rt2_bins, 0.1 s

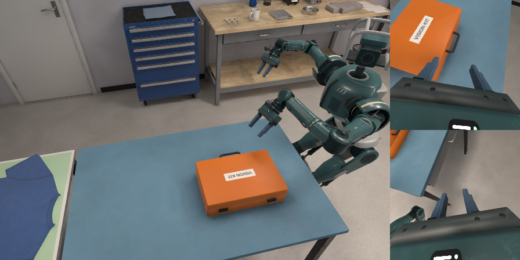R 412 -324 972, 58 41 -71, 58 -82 0, 36. L 563 190 980, 66 28 -70, 31 -95 -9, 74. Base. Camera 879 1099 1857, -2 -73 -69, -100 5 -3

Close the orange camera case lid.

0 128 128 128 128 128 128 171 127 128 129 123 127 129 83 128 128 128
